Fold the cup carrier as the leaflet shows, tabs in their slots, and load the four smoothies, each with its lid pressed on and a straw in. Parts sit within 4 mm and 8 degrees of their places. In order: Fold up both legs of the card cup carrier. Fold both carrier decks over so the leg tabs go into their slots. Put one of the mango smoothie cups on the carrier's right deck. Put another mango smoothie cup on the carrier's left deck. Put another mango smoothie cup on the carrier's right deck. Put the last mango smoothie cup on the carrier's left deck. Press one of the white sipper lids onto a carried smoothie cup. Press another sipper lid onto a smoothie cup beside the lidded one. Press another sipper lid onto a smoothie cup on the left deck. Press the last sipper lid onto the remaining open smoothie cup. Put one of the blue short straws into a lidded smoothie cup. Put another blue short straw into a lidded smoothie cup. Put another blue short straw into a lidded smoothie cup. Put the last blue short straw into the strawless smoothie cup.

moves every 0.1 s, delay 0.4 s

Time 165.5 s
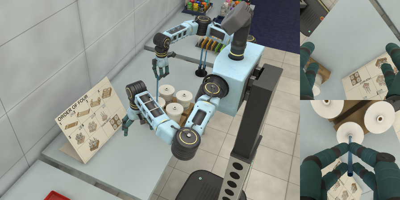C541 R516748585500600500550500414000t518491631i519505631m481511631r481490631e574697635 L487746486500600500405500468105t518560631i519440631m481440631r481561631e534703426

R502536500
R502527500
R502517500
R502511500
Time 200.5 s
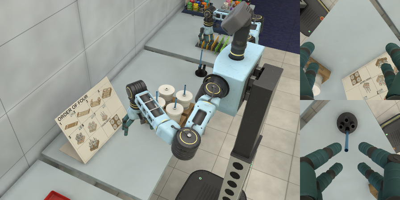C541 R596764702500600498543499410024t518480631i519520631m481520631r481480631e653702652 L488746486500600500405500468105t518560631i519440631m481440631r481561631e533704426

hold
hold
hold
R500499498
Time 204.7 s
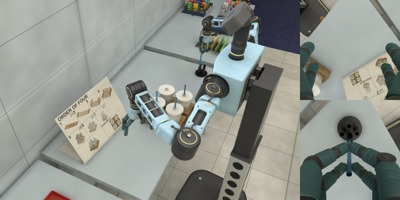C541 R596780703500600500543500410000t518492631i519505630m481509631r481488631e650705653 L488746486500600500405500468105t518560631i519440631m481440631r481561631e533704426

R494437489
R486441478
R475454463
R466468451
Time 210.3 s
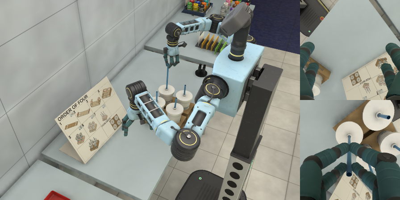C541 R532748613500600500543500410000t518492631i519506630m481509631r481488631e597703652 L487746486500600500405500468105t518560631i519440631m481440631r481561631e533705426

R502536500
R502527500
R502518500499500500500
R502511500
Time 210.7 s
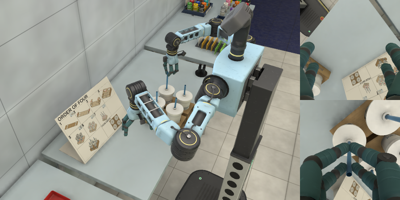C541 R532764613500600500543500410000t518492631i519506630m481509631r481488631e598710652 L487746486500600500405500468105t518560631i519440631m481440631r481561631e533705426

R502506500
hold
hold
hold
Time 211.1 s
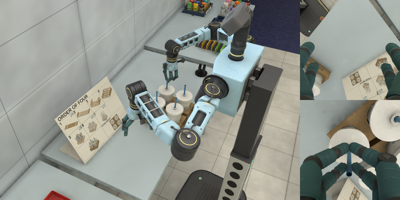C541 R532774613500600500543500410000t518492631i519506630m481509631r481488631e599714651 L487746486500600500405500468105t518560631i519440631m481440631r481561631e533705426

Rr500505498
Rt500494501i500505501m500502500r500498500
Rt500480502i500521502m500518501r500484501
Rt500475501i500531501m500528500r500476500
Rt500476500i500527500m500526500r500477500
Rt500486499m500516499
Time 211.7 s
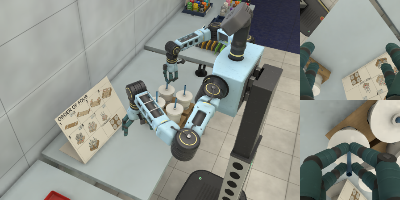C541 R532776613500600499543499410000t518492631i519506630m481509631r481488631e599714651 L487746486500600500405500468105t518560631i519440631m481440631r481561631e533705426

Rm500507499
hold
R501497500
R501487500
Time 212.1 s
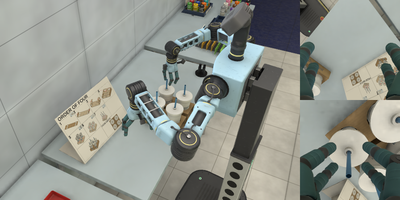C541 R532776613500600499543499410046t518469632i519530632m481531632r481469632e599714651 L487746486500600500405500468105t518560631i519440631m481440631r481561631e533705426

R502473501
R506456503
R511444505501500500500
R519440510
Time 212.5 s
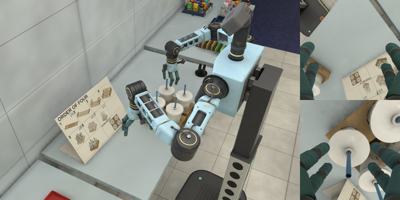C541 R532775613500600499543499410059t518462631i519538631m481538631r481462631e599714651 L487746486500600500405500468105t518560631i519440631m481440631r481561631e533705426

R526442514
R526452514
R523464512e518482506
R515478508e513488504
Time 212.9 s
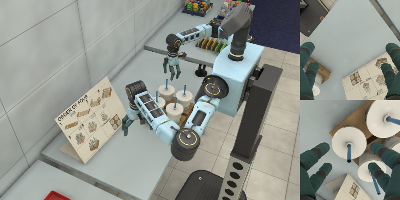C541 R533762614499600499543500410059t518462631i519538631m481538631r481462631e600710652 L487746486500600500405500468105t518560631i519440631m481440631r481561631e533705426

hold
R504496502
hold
hold
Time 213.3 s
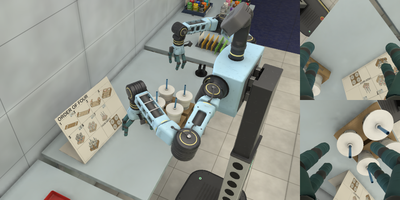C541 R540748618499600500543500410059t518462631i519538631m481538631r481462631e606704655 L488746486500600500405500468105t518560631i519440631m481440631r481561631e533705426

hold
hold
hold
hold
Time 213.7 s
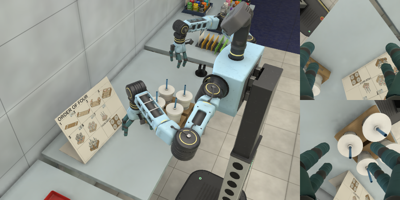C541 R542746619500600500543500410059t518462631i519538631m481538631r481462631e608702656 L487746486500600500405500468105t518560631i519440631m481440631r481561631e533704426

hold
hold
hold
hold
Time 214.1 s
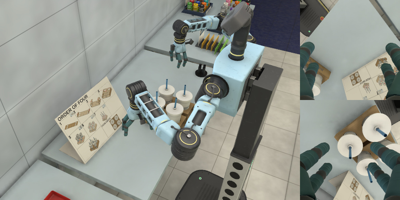C541 R542746619500600500543500410059t518462631i519538631m481538631r481462631e608702656 L488746486500600500405500468105t518560631i519440631m481440631r481561631e534704426

hold
hold
hold
hold
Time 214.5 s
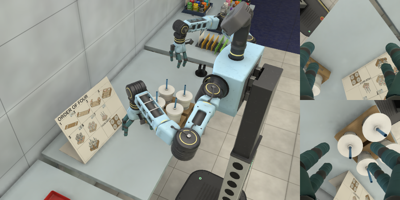C541 R542746619500600500543500410059t518462631i519538631m481538631r481462631e608702656 L487746486500600500405500468105t518560631i519440631m481440631r481561631e534704426

done
